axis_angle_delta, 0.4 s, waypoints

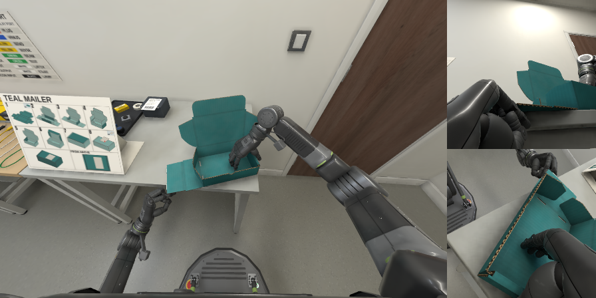R 465 -94 879, 7 -20 -98, -26 94 -21, 95, tips 15 -9 124, 21 101 126, 4 101 126, -13 102 122, -28 101 104. L 351 205 824, 67 -74 -10, -31 -16 -94, 0, tips 21 -44 80, 18 -47 124, 7 -43 74, -10 -40 67, -22 -39 60. Base. Camera 89 1 1383, 67 1 -74, 1 -100 0

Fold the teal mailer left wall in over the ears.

right position: 0.0 -0.1 -0.5; rotation: -0.98 0.16 -0.07 1.1; gripper: 9.5; thumb: 0.0 0.2 0.0; index: 0.0 0.0 0.0; middle: -0.1 0.5 0.0; ring: 0.0 0.0 0.0; little: 0.0 0.0 0.0
left position: 0.2 -0.1 0.0; thumb: 0.0 -0.1 0.0; index: 0.0 -0.1 0.1; ring: 0.0 0.0 0.1; little: 0.0 0.1 0.1
base: 0.0 0.0 0.0
